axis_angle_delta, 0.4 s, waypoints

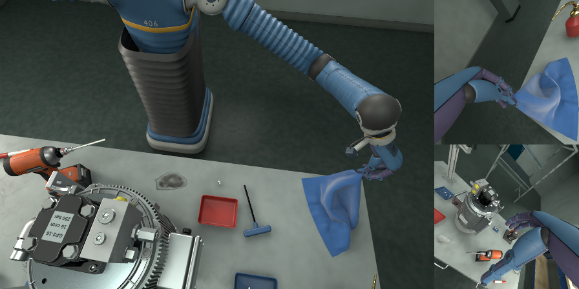R 633 8 616, 0 0 -100, 100 0 0, 116, tips 15 -27 139, 23 111 142, 6 111 142, -11 111 137. L 643 791 180, -2 -3 -100, -47 -88 3, 0, tips 13 -36 143, 21 -49 143, 6 -47 144, -10 -42 138. Camera 955 380 837, -46 -5 -88, -13 99 1

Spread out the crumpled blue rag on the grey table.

right position: 0.1 0.1 0.0; rotation: -0.57 0.82 0.06 0.2
left position: 0.0 0.1 0.1; rotation: 0.92 -0.28 0.27 0.1; thumb: 0.4 -3.1 -0.6; index: -0.2 1.7 -0.9; middle: 0.0 1.3 -0.8; ring: 0.0 -0.1 0.0
